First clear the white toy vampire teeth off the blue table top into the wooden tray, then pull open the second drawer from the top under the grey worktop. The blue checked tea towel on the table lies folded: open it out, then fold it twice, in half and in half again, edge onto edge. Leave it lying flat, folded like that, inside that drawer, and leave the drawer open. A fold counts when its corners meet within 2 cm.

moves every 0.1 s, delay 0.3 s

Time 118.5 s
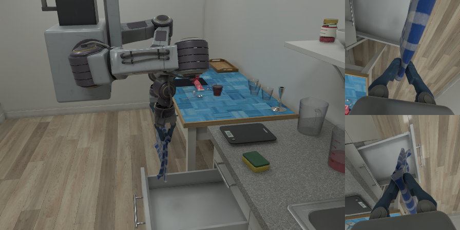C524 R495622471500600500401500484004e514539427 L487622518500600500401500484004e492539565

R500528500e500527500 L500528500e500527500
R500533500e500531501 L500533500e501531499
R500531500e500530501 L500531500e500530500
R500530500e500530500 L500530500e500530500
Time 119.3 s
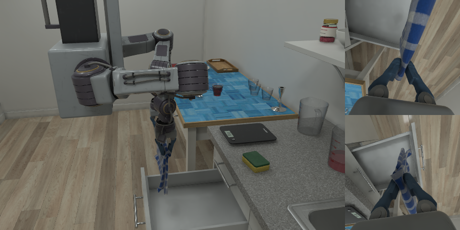C524 R495638471500600500401500484004e514556427 L487638517500600500401500484004e492556565

R500526500e500526500 L500526500e500526500
R500527500e500526500 L500527500e500527500
R500528500e500528500 L500528500e500528500
R500528500e500528500 L500528500e500528501
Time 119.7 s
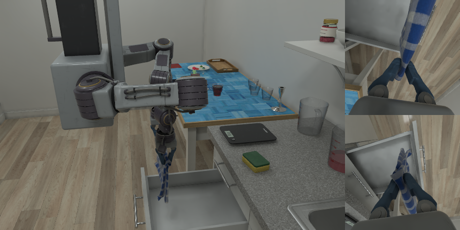C524 R495648471500600500401500484004e514566427 L487648517500600500401500484004e492565565

R500528500e500528500 L500528500e500528500
R500527500e500527500 L500527500e500527501
R500527500e500527500 L500527500e500527500
R500527500e500527500 L500527500e500527500
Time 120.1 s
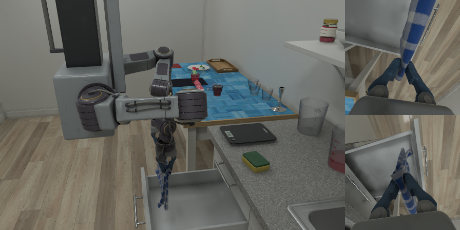C524 R495657471500600500401500484004e514575427 L487657517500600500401500484004e492574565

R500527500e500528500 L500527501e500527500
R500524500e500525500 L500524500e500524500
R500524500e500524500 L500524500e500524500
R500524500e500524500 L500524500e500524500
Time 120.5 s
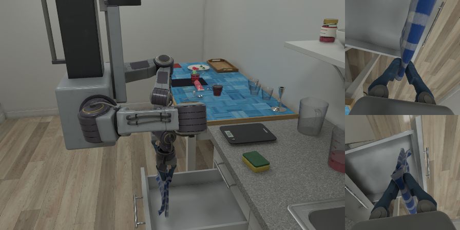C524 R495666471500600500401500484004e514584427 L487666517500600500401500484004e492583565

R500524500e500524500 L500524500e500524500
R500524500e500524500 L500524500e500524500
R500523500e500523500 L500523500e500524500
R500522500e500522500 L500522500e500522500
